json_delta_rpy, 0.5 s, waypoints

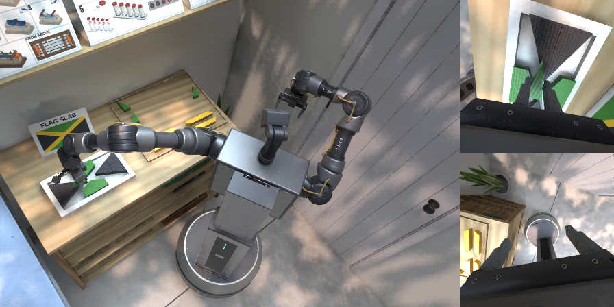R 456 -26 274, 0 0 -100, 0 -100 0, 110. L -232 708 91, 0 0 -100, 47 88 0, 24. Base. Camera -751 62 1574, 54 5 -84, 35 -92 17

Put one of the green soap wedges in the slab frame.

{"right": {"position": {"x": -0.3, "y": 0.2, "z": 0.0}}, "left": {"position": {"x": -57.7, "y": -21.6, "z": -12.3}, "rotation": {"roll": 0.3, "pitch": 0.0, "yaw": 12.3}, "grip": 0.19}, "base": {"forward": 0.0, "left": -0.1, "turn_left": 0.0}}
